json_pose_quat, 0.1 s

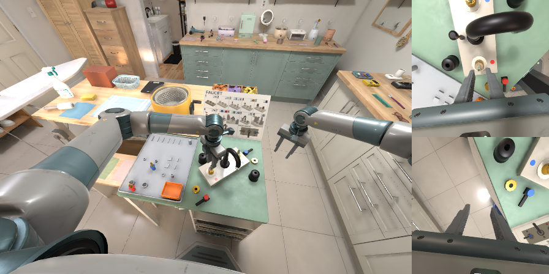R 672 -313 118, 0 1 -100, 55 84 1, 54. L 530 53 135, -1 0 -100, -72 -69 0, 28. Base. Head 10 48. Camera 135 11 777, 66 12 -75, 17 -98 0
{"right": {"position": [0.672, -0.313, 0.118], "rotation": [0.001, 0.285, 0.958, 0.003], "gripper": 0.054}, "left": {"position": [0.530, 0.053, 0.135], "rotation": [0.000, -0.920, 0.392, 0.004], "gripper": 0.028}, "base": [0.000, 0.000, 0.000], "head": [0.175, 0.838]}

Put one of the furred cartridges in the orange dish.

{"right": {"position": [0.672, -0.317, 0.118], "rotation": [0.001, 0.286, 0.958, 0.000]}, "left": {"position": [0.533, 0.053, 0.128], "rotation": [-0.002, -0.917, 0.398, 0.000]}}
